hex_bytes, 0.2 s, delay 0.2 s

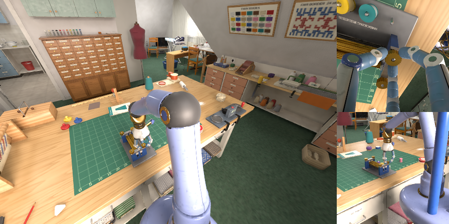R -146 581 465, 0 100 0, 39 0 -92, 22, tips 0 -18 148, 17 10 147, -17 10 147. Camera 689, 0 60 80, 100 0 0

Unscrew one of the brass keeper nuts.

8067FC7FF8047FDA82C7D8007BA7F48328207FF7CD8217F4
